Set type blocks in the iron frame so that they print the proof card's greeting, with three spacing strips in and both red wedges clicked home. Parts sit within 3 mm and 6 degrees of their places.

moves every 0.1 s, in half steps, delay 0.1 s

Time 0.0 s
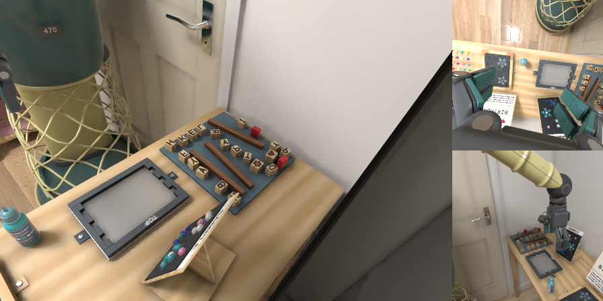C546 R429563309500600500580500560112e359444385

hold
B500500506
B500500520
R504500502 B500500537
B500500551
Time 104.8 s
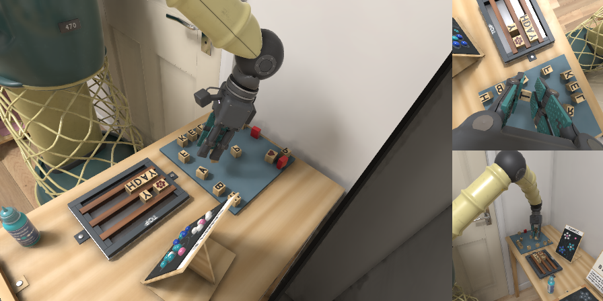C546 R499615354469594485479508597023e423485353

R374494440488446498500e409434479
R378498438490446498500e407440479
R384504443490452498500e412450481
R393514451492458496500
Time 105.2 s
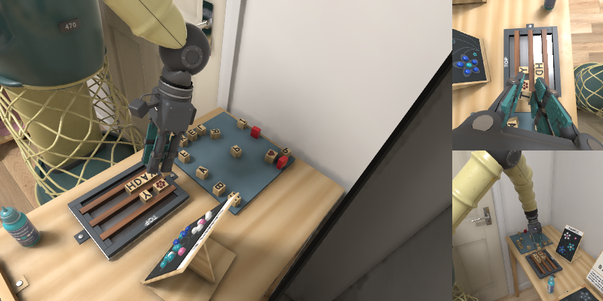C546 R476615342479593470447516584023e408475349

R415518462494464496500
R437516472496474498500
R464512485496486500500
R484508494498494500500
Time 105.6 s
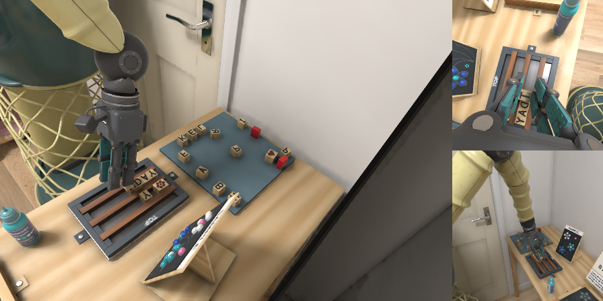C546 R459618334490592462430520568023e395468347

hold
R498500500
hold
hold
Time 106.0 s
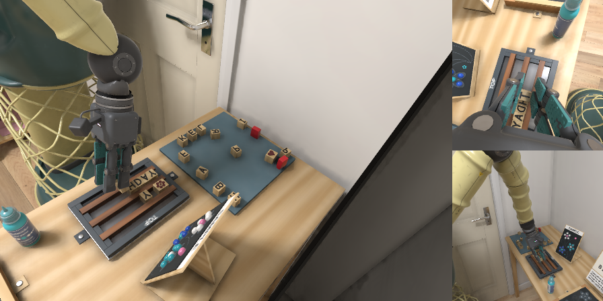C546 R458619334491592462429521567023e394468347

hold
hold
R502510498500498500500e504508492
R502520496e510514490
R500522498
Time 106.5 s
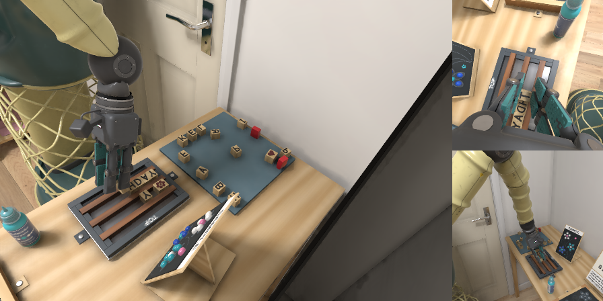C546 R458620333491592462428520566023e394469346

R498514500
R496508504502500502500
R496506502506500506500
R500508498512500512500
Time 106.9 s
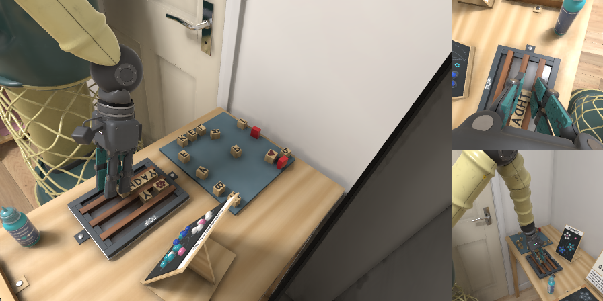C546 R457623334490592463428519567023e396471346

R504510496517500519500
R506512496517500519500
R506514498514500514500
R504512500
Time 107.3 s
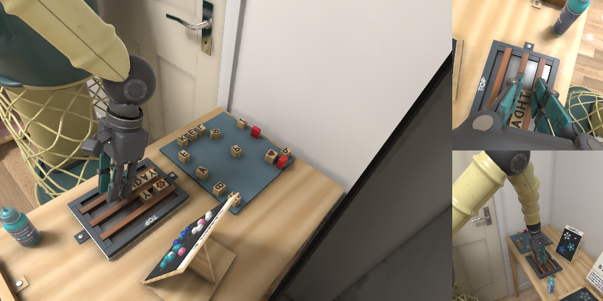C546 R459625332479594473427503568023e396477338

R502508502502500502500
R502502502
hold
hold
R500502502500500500514
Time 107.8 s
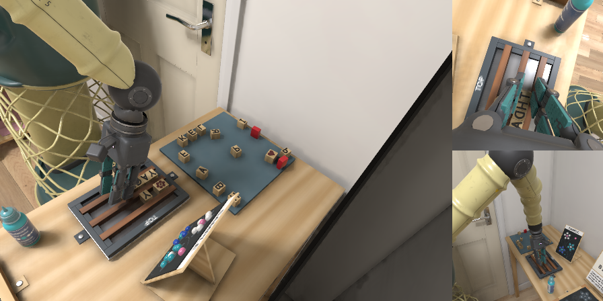C546 R459627332477594475427500568023e397479336

R502502502500500500503
hold
hold
R500498500
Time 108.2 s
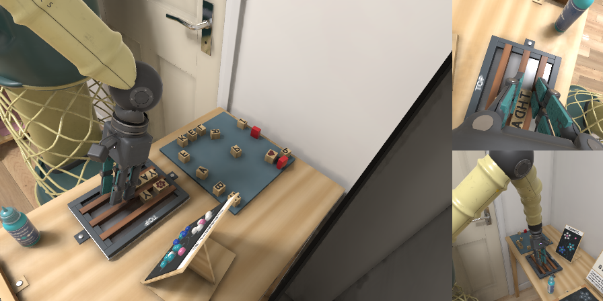C546 R459627333477594475427500568026e397480336

hold
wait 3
R500486500
R502472500e482490499
R506466506500496500500e484488502
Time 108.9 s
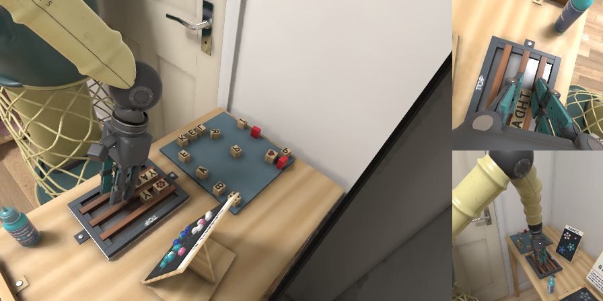C546 R459626333477594475427500568026e397479336

R514470516500492500507e494488508
R535478537500480500500e515490518
R554488558500468500500e535496529
R574494576500458500500e553502536
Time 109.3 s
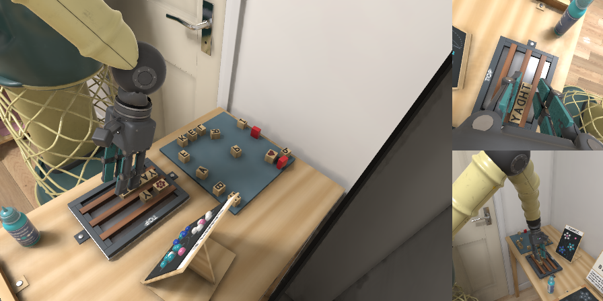C546 R463620336479594473422500562033e396476338

R588498587500452500500e563508540
R591498593500448500500e565510542
R591498597500446500500e563512542
R591498595500446498500e559514542
